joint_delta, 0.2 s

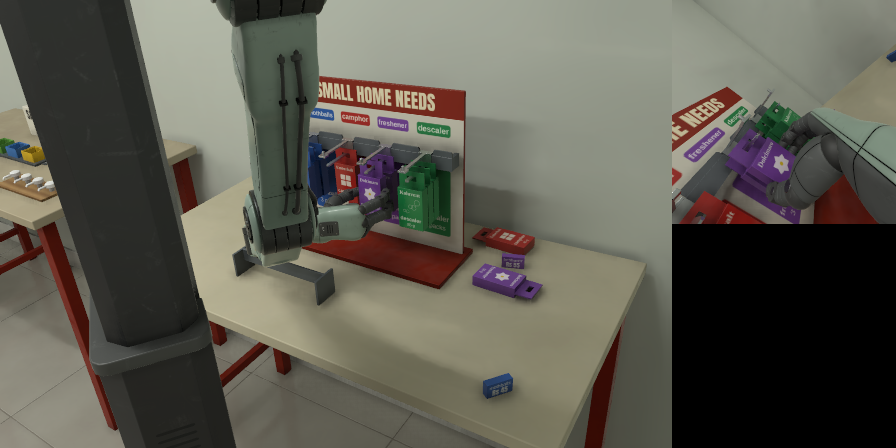R joints -87 18 46 90 89 26, 360 484 929, 82 57 0, 57 -82 -1, 52, tips 19 19 148, 31 90 150, 8 91 150, -13 51 68. Torso joints 753. Base. Camera -78 -659 1522, 26 84 -47, 94 -34 -9

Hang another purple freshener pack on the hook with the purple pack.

R505507489498495504485t502516498i499492499m499493498r500499500 B500500500
